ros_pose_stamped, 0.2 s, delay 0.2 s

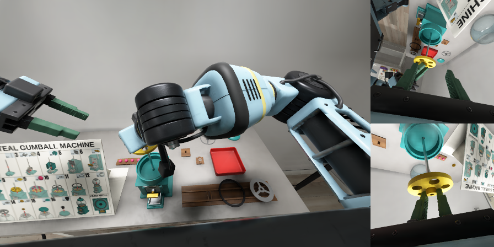R 362 97 310, 52 42 -75, -62 78 0, 20. L 359 238 372, 11 -66 -74, 99 17 0, 59. Base. Camera 116 -7 575, 74 -6 -67, -8 -100 0
right_pose: {position: {x: 0.3623, y: 0.0967, z: 0.3104}, orientation: {x: -0.309, y: 0.882, z: 0.118, w: 0.336}}
right_gripper: {position: 0.0198}
left_pose: {position: {x: 0.3592, y: 0.2384, z: 0.3718}, orientation: {x: 0.602, y: 0.714, z: -0.231, w: 0.274}}
left_gripper: {position: 0.0592}
base: {forward: 0.0000, left: 0.0000, turn_left: 0.000}

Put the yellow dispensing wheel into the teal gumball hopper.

right_pose: {position: {x: 0.3624, y: 0.0968, z: 0.2932}, orientation: {x: -0.309, y: 0.882, z: 0.118, w: 0.336}}
right_gripper: {position: 0.0001}
left_pose: {position: {x: 0.3591, y: 0.2384, z: 0.3718}, orientation: {x: 0.602, y: 0.714, z: -0.230, w: 0.274}}
